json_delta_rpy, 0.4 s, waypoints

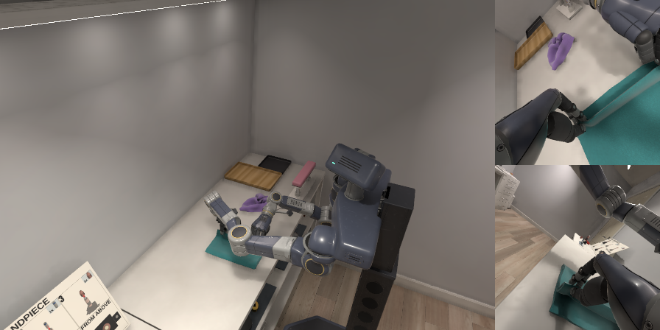R 403 -35 48, 1 45 -89, 0 89 45, 0, tips 14 38 125, 25 52 126, 6 54 126, -10 43 56, -22 42 51. L 602 -37 48, 0 23 -97, 1 97 23, 0, tips 15 -35 125, 25 -49 125, 6 -51 126, -10 -43 56, -22 -42 51. Base. Camera -35 1060 1179, 37 -78 -51, -90 -44 2

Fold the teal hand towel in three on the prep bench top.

{"right": {"position": {"x": 0.6, "y": -6.4, "z": -10.9}, "rotation": {"roll": 0.9, "pitch": 0.3, "yaw": 0.0}, "thumb": {"thumb_x": 1.8, "thumb_y": 13.9, "thumb_z": -5.0}, "index": {"index_x": -2.5, "index_y": -8.0, "index_z": -3.1}, "middle": {"middle_x": -0.4, "middle_y": -6.2, "middle_z": -2.8}, "ring": {"ring_x": -0.5, "ring_y": -0.5, "ring_z": 0.3}, "little": {"little_x": 0.5, "little_y": -0.4, "little_z": 0.0}}, "left": {"position": {"x": 1.4, "y": -4.3, "z": -11.2}, "rotation": {"roll": 0.8, "pitch": -0.2, "yaw": 0.0}, "thumb": {"thumb_x": 2.0, "thumb_y": -15.9, "thumb_z": -4.9}, "index": {"index_x": -2.1, "index_y": 5.7, "index_z": -2.0}, "middle": {"middle_x": -0.3, "middle_y": 5.5, "middle_z": -3.3}, "ring": {"ring_x": -0.1, "ring_y": -0.2, "ring_z": -0.1}, "little": {"little_x": 0.6, "little_y": 0.0, "little_z": 0.6}}, "base": {"forward": -0.1, "left": 0.1, "turn_left": 0.0}}
